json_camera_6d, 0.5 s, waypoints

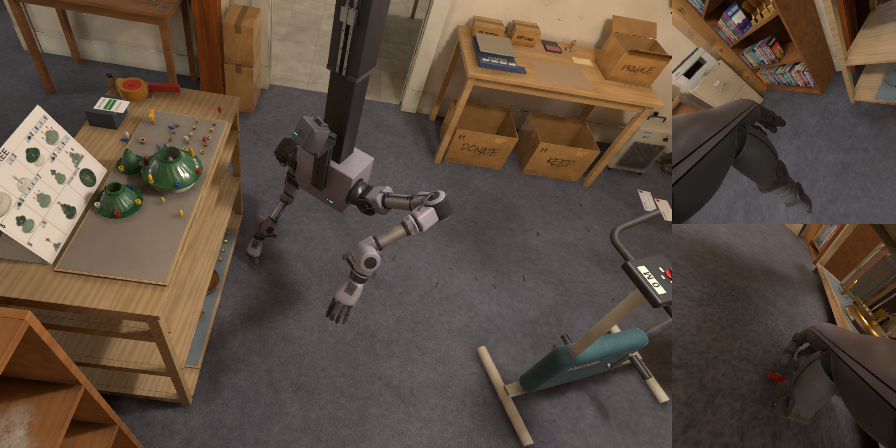R -443 202 2463, -13 63 77, -30 71 -64, 12, tips 16 28 108, 23 65 109, 5 44 75, -11 40 66, -27 37 59. L 13 296 1597, -14 63 76, 57 -58 58, 96, tips 15 12 123, 26 -105 124, 5 -106 125, -16 -106 122, -40 -102 103. Base. Camera 2083, 14 -63 -76
{"right": {"position": [-0.443, 0.202, 2.463], "rotation": [0.945, 0.314, -0.092, -0.298, 0.711, -0.637], "gripper": 0.012, "thumb": [0.016, 0.028, 0.108], "index": [0.023, 0.065, 0.109], "middle": [0.005, 0.044, 0.075], "ring": [-0.011, 0.040, 0.066], "little": [-0.027, 0.037, 0.059]}, "left": {"position": [0.013, 0.296, 1.597], "rotation": [-0.812, -0.512, 0.280, 0.568, -0.582, 0.583], "gripper": 0.096, "thumb": [0.015, 0.012, 0.123], "index": [0.026, -0.105, 0.124], "middle": [0.005, -0.106, 0.125], "ring": [-0.016, -0.106, 0.122], "little": [-0.040, -0.102, 0.103]}, "base": [0.000, 0.000, 0.000]}

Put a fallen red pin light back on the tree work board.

{"right": {"position": [-0.446, 0.212, 2.476], "rotation": [0.932, 0.343, -0.118, -0.337, 0.697, -0.633], "gripper": 0.011, "thumb": [0.016, 0.028, 0.108], "index": [0.023, 0.064, 0.109], "middle": [0.005, 0.044, 0.075], "ring": [-0.011, 0.040, 0.066], "little": [-0.027, 0.037, 0.059]}, "left": {"position": [0.013, 0.296, 1.597], "rotation": [-0.812, -0.512, 0.280, 0.568, -0.582, 0.583], "gripper": 0.096, "thumb": [0.015, 0.012, 0.123], "index": [0.026, -0.105, 0.124], "middle": [0.005, -0.106, 0.125], "ring": [-0.016, -0.106, 0.122], "little": [-0.040, -0.102, 0.103]}, "base": [0.000, 0.000, 0.000]}
